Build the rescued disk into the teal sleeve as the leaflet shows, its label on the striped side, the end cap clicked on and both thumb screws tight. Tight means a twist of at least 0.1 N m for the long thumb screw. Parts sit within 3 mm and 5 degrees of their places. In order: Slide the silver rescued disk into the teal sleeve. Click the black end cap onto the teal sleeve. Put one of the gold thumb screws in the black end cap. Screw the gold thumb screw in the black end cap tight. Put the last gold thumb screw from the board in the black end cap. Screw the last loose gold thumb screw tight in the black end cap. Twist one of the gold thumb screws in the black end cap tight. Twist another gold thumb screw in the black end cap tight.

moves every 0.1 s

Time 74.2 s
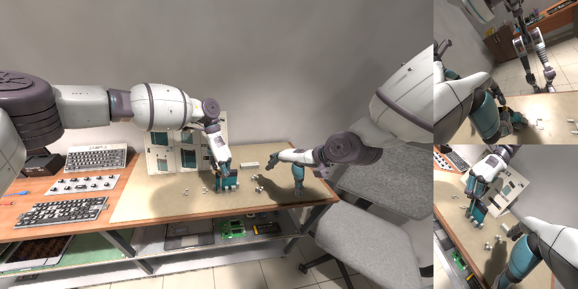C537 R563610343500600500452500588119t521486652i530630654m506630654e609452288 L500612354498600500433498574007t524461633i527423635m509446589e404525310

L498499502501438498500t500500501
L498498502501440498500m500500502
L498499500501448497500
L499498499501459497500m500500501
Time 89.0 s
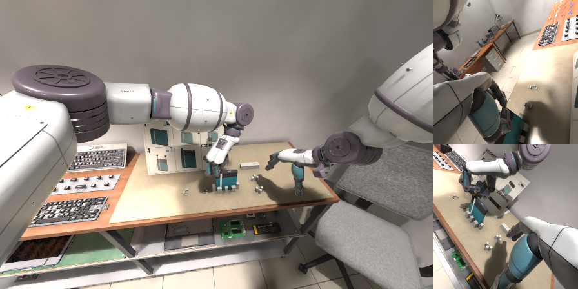C537 R563610343500600500452500588119t521486652i530630654m506630654e608452288 L499612352501600500564499577000t525456633i527429635m508446581e429525318

L499501499501554501500
L499500499501541501500t500493497i501507496m500499499e505482498
L500500500501515501500t500497499i501503499
L501500500501488501500t500501500i500499500m500500501
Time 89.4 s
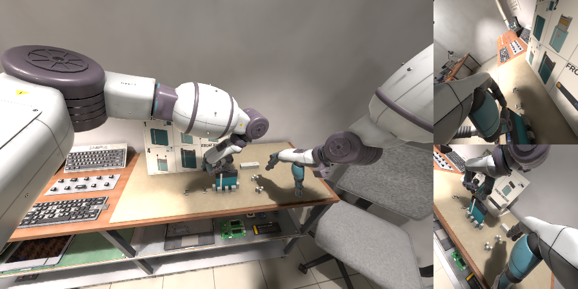C537 R563610343500600500452500588119t521486652i530630654m506630654e608452288 L499612352501600500595500532000t525457633i527429635m508444579e431519318

L501501501501463500500m500501501
L502501501500447500500t500501500
L501501502499439500500t500501500i499499500e489519501
L501501502499437500500t500503500i499498500
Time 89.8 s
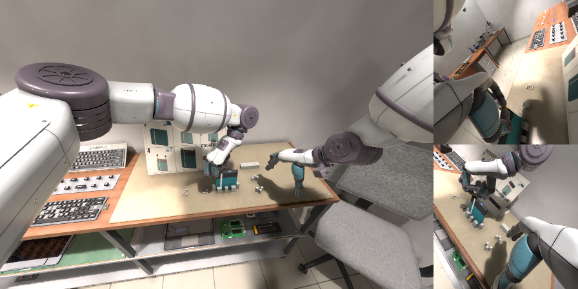C537 R563610343500600500452500588119t521486652i530630654m506630654e608452288 L499612352500600501556499583002t525458633i527427635m508445580e429526318

L501500502500436499500t500505500i499496500
L501500502500436499500
L499499503500436498500t500501500m500501504e450504486
L499500502500436498500i500499500m500500507
